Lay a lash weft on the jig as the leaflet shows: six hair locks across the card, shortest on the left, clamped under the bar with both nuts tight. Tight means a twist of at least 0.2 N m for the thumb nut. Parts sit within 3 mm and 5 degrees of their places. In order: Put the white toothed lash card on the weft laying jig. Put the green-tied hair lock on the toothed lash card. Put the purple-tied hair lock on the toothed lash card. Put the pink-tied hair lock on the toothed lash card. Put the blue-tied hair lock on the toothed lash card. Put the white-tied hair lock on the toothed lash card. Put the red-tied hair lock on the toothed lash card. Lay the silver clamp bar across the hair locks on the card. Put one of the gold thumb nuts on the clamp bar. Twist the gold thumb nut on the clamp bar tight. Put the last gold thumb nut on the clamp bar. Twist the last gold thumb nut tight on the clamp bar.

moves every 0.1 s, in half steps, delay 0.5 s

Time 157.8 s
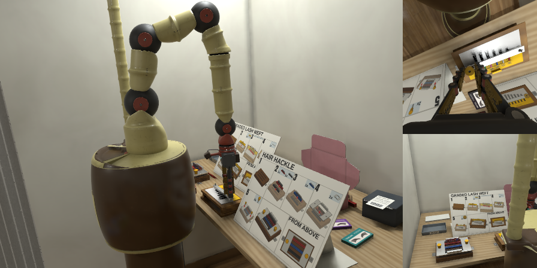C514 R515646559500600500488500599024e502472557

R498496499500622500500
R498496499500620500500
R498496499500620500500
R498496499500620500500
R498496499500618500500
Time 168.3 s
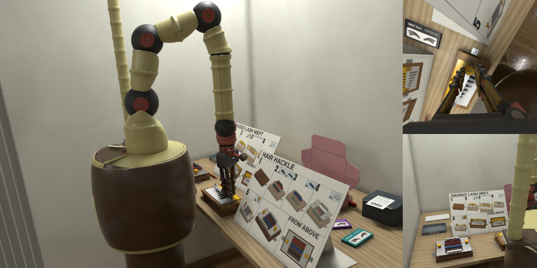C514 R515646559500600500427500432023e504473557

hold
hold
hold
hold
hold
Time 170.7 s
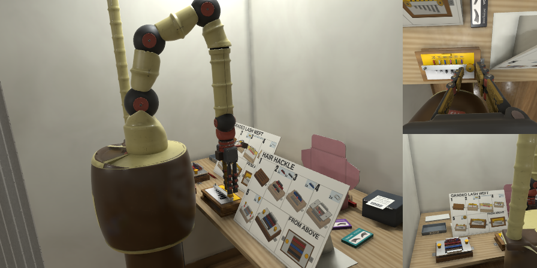C514 R515640559500600500552500415033e503467557

R516492509500384500500
R519492512500386500500
R521494513500392500500
R523496514500400500500
R527480520500430500500
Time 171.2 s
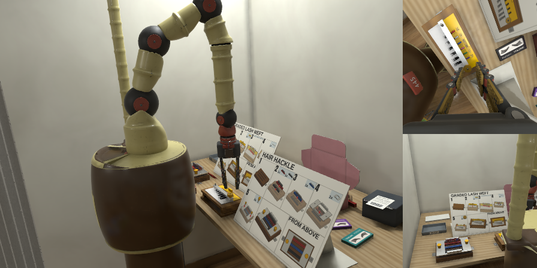C514 R518637561500600500600500508033e505464559

R531456526501470498500
R541432536499496497500
R554412548499504497500
R563404556499508497500
R566402560500510496500
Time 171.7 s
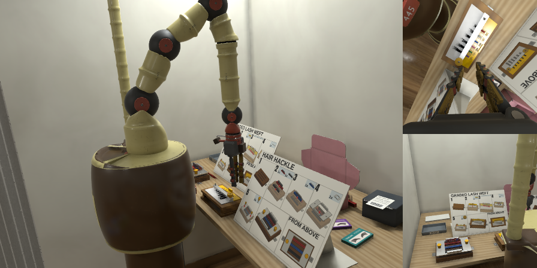C514 R524636565500600500544500590033e510462562

R571406559498514495500
R574408561499516493500
R577414564499516493500
R580418568497516492500
R586434570495518491500
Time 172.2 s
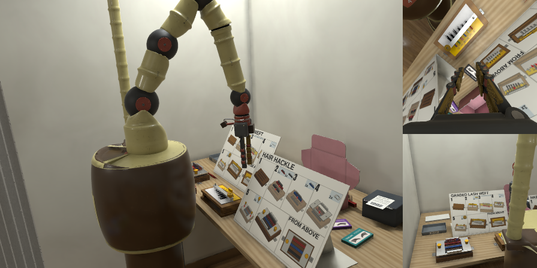C514 R536618576502600499533500594033e497451565

R592452577496518490500
R592482581497518490500
R590512580497518492500
R579548571495518491500
R567576562496516490500
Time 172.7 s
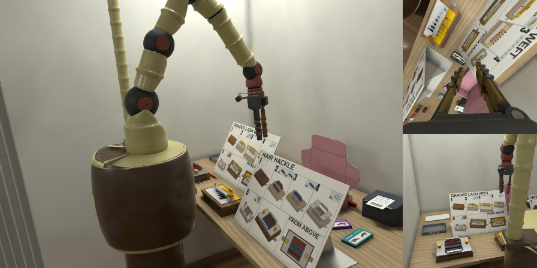C514 R557594593508600495546500589033e488445569

R553600545496516490500
R542612528496516490500
R535620504497514492500
R531622482499512493500
R524624462499510493500
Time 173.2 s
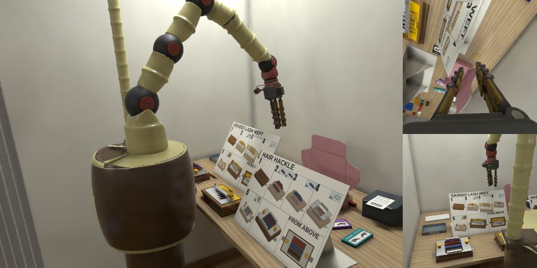C514 R582593615514598488560501580033e501457583

R517618453499506493500
R512602455500504496500
R506582464
R501562472499502497500
R499544482
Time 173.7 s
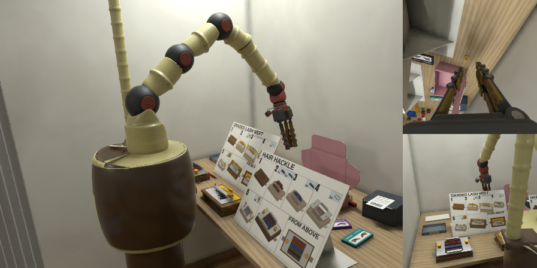C514 R594623621517597480571501570033e518481595

R497528490501500498500
R498518495
R497512497
R497508497
hold
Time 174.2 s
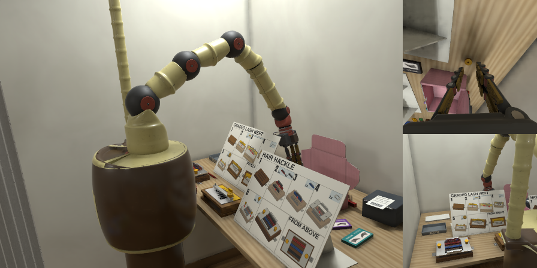C514 R598649611519596478574501567033e528498596

hold
R498496499
hold
hold
R500502496
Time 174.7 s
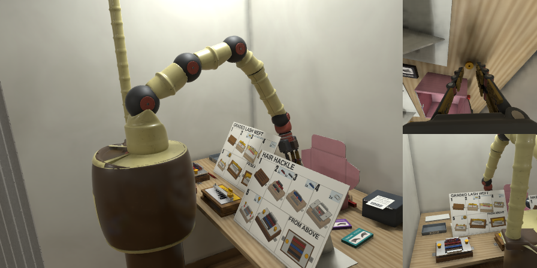C514 R598655610519596478574500567033e529503596

R499508493
R499516493
R500520496
R499518497
R497512497
hold
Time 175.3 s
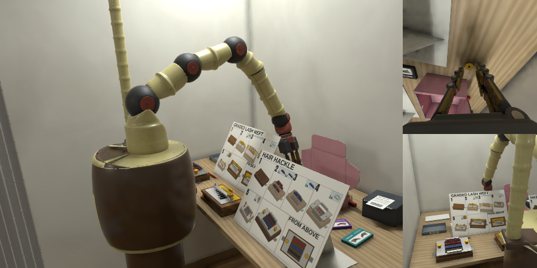C514 R598656610519596478574500567033e529503596

R499498497
hold
R498496499500500500467
R498496499
hold
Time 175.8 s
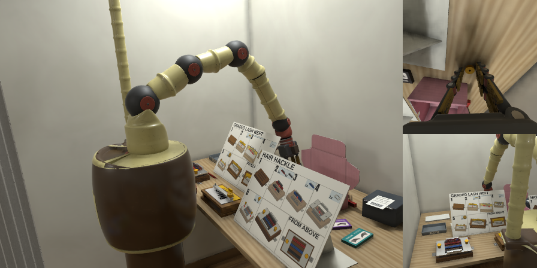C514 R598661610519596478574500567033e531507597

hold
hold
hold
hold
hold
hold
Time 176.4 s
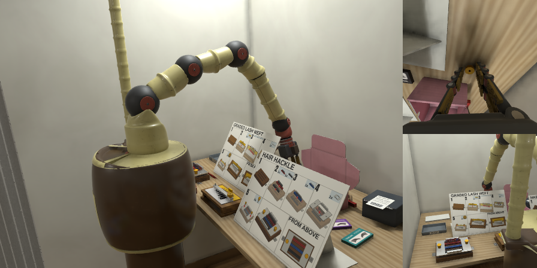C514 R598661610519596478574500567033e531507597

hold
hold
hold
R497484497
R497474497
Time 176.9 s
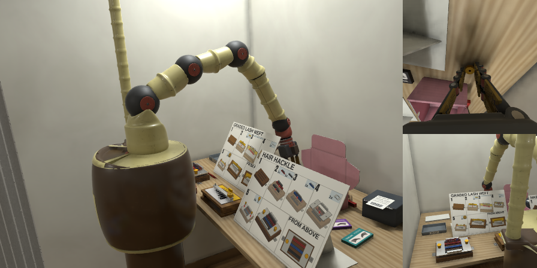C514 R598661610519596478574500567023e531507597

R499468497
R497474497
R499482497
hold
hold
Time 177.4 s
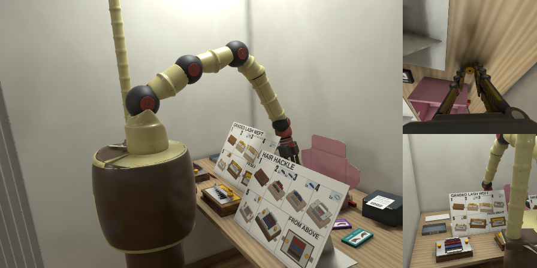C514 R598660610519596478574500567023e531507596

R499484502
R499468508501498498500
R496446524501492498500
R494430541500484500500
R493412558499470502500
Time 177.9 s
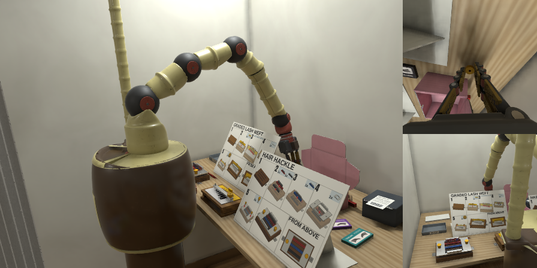C514 R598655610519596478574500567023e530503596

R492404566499456502500
R487400564500444500500
R481402553500436500500
R474406537499430502500
R467410521501426503500
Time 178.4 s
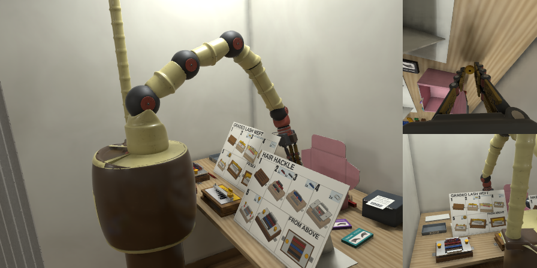C514 R598645615522595480570499572023e525496597

R464416509501426503500
R463420500500428500500
R463430491500432500500
R460438486499434502500
R459446483499434502500
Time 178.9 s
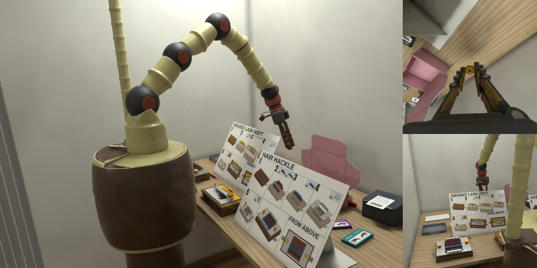C514 R594620631529595492524501597023e513477596

R458450481499434502500
R455454477499434502500
R450458473499432502500
R444464468499428502500
R439472464501424503500
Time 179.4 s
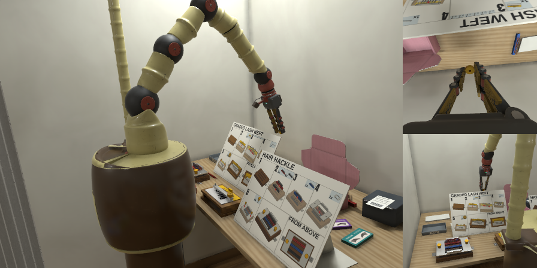C514 R584601632528595512459501591023e501459585

R434482462501420503500
R432498461500418500500e505492483
R429512462500418500500
R432524466499418502500
R432536466499418502500
